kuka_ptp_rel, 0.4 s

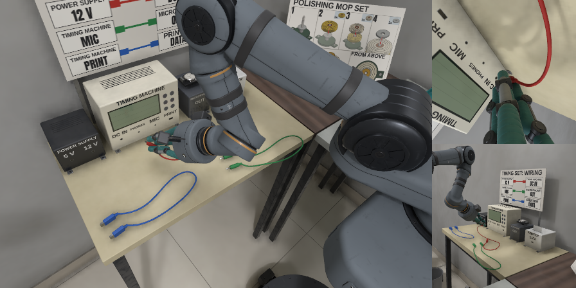R joints -24 -1 67 141 33 -100 122, 609 236 67, 76 30 -58, -53 -22 -82, 15. Torso joints 842. Camera 138 429 633, 50 -44 -75, -59 -80 7

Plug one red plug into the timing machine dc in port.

PTP_REL {A1 -9.85, A2 -0.59, A3 -1.26, A4 -8.76, A5 12.41, A6 15.33, A7 -0.68}
GRIP(9.9)
